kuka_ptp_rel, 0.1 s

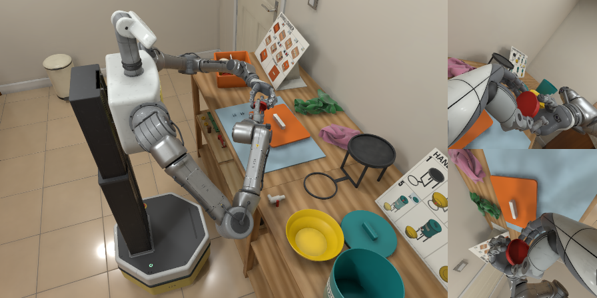R joints 29 47 -30 127 -124 45 -1, 532 -22 1066, 48 84 26, 22 17 -96, 53, tips 13 15 134, 26 85 135, 7 84 135, -11 44 64. L joints 38 44 -35 118 101 -36 40, 544 -9 1071, -47 -85 -25, -86 50 -12, 53, tips 12 -13 134, 26 -83 135, 7 -82 135, -11 -44 66. Torso joints 735. Base. Camera 83 -1002 1919, 20 66 -72, 96 -28 0

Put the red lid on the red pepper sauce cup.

R: GRIP(38.8)
R: SET_thumb({thumb_x 0.7, thumb_y -2.1, thumb_z -0.2})
R: SET_index({index_x -0.2, index_y 1.1, index_z 0.2})
R: SET_middle({middle_x 0.0, middle_y 1.4, middle_z 0.4})
L: GRIP(38.4)
